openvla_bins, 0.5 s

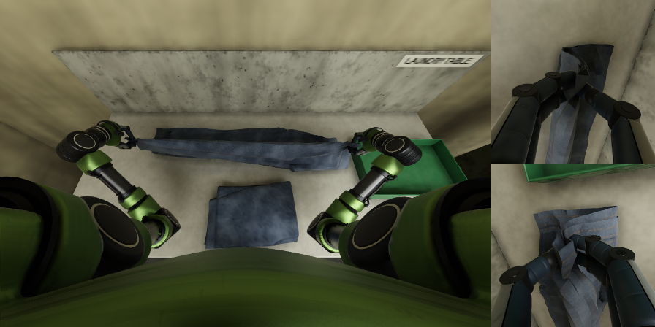R 486 -74 745, 0 15 99, -1 99 -15, 2, tips 0 -15 145, 12 4 146, -12 4 146. L -493 -100 714, 0 8 100, 0 -100 8, 0, tips 0 9 145, 12 -5 147, -12 -5 147. Base. Head 0 63. Camera 774, 0 -45 -89

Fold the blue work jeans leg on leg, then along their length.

128 129 127 128 128 128 0 128 128 128 128 128 128 128 128 128 128 129 127 128 128 128 0 128 128 128 128 128 128 128 128 128 127 128 128 128 128
